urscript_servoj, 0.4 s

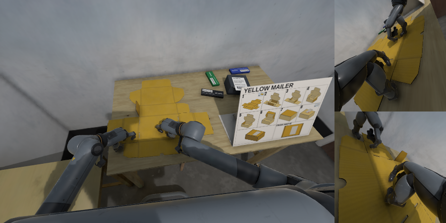R joints 5 38 -53 112 12 -36 19, 452 -29 4, 15 14 -98, 69 70 21, 8, tips 17 29 106, 26 64 109, 6 44 75, -13 40 67. L joints -18 30 -17 121 47 -53 -34, 418 169 8, 11 -13 -99, -64 75 -17, 33, tips 17 -12 110, 27 -80 111, 6 -44 75, -13 -40 67. Torso joints 698. Base. Head -6 54. Camera 120 -7 663, 58 -6 -81, -10 -99 0
servoj([0.0959, 0.6613, -0.9193, 1.9510, 0.2138, -0.6343, 0.3257]) # right
rq_move(233) # right
set_thumb([0.017, 0.029, 0.106]) # right
set_index([0.026, 0.064, 0.109]) # right
set_middle([0.006, 0.044, 0.075]) # right
set_ring([-0.013, 0.040, 0.067]) # right
servoj([-0.3147, 0.5248, -0.2970, 2.1176, 0.8179, -0.9183, -0.5938]) # left
rq_move(167) # left
set_thumb([0.017, -0.012, 0.110]) # left
set_index([0.027, -0.080, 0.111]) # left
set_middle([0.006, -0.044, 0.075]) # left
set_ring([-0.013, -0.040, 0.067]) # left
set_torso([0.698])
set_base([0.000, 0.000, 0.0000])
set_head([-0.1000, 0.9487])

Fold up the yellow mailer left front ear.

servoj([0.0912, 0.6488, -0.9227, 1.9157, 0.2101, -0.6020, 0.3197]) # right
rq_move(222) # right
set_thumb([0.017, 0.026, 0.111]) # right
set_index([0.025, 0.064, 0.109]) # right
set_ring([-0.013, 0.040, 0.066]) # right
servoj([-0.3028, 0.5044, -0.3234, 2.1021, 0.7846, -0.9130, -0.5794]) # left
set_thumb([0.017, -0.012, 0.111]) # left
set_torso([0.697])
set_base([0.000, 0.000, -0.0001])
